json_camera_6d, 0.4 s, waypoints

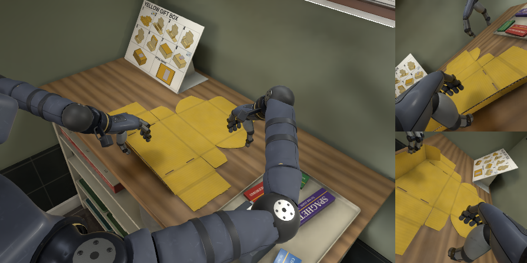R 131 13 967, -3 75 66, -53 -57 63, 63, tips 15 7 125, 21 86 126, 4 86 125, -12 86 122, -28 89 109. L -186 39 955, 15 64 75, -76 56 -33, 55, tips 15 -12 124, 21 -82 126, 4 -82 126, -12 -83 122, -28 -84 109. Base. Camera 1653, 3 -75 -66
{"right": {"position": [0.131, 0.013, 0.967], "rotation": [-0.847, 0.327, -0.418, -0.530, -0.568, 0.629], "gripper": 0.063, "thumb": [0.015, 0.007, 0.125], "index": [0.021, 0.086, 0.126], "middle": [0.004, 0.086, 0.125], "ring": [-0.012, 0.086, 0.122], "little": [-0.028, 0.089, 0.109]}, "left": {"position": [-0.186, 0.039, 0.955], "rotation": [0.638, 0.521, -0.566, -0.756, 0.564, -0.333], "gripper": 0.055, "thumb": [0.015, -0.012, 0.124], "index": [0.021, -0.082, 0.126], "middle": [0.004, -0.082, 0.126], "ring": [-0.012, -0.083, 0.122], "little": [-0.028, -0.084, 0.109]}, "base": [0.000, 0.000, 0.000]}

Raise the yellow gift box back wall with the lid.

{"right": {"position": [0.131, 0.013, 0.967], "rotation": [-0.847, 0.328, -0.418, -0.530, -0.568, 0.629], "gripper": 0.063, "thumb": [0.015, 0.007, 0.125], "index": [0.021, 0.086, 0.125], "middle": [0.004, 0.086, 0.125], "ring": [-0.012, 0.086, 0.122], "little": [-0.028, 0.089, 0.110]}, "left": {"position": [-0.189, 0.043, 0.951], "rotation": [0.637, 0.522, -0.567, -0.757, 0.562, -0.333], "gripper": 0.055, "thumb": [0.015, -0.012, 0.124], "index": [0.021, -0.081, 0.126], "middle": [0.004, -0.083, 0.125], "ring": [-0.012, -0.083, 0.122], "little": [-0.028, -0.084, 0.109]}, "base": [0.007, 0.000, 0.000]}
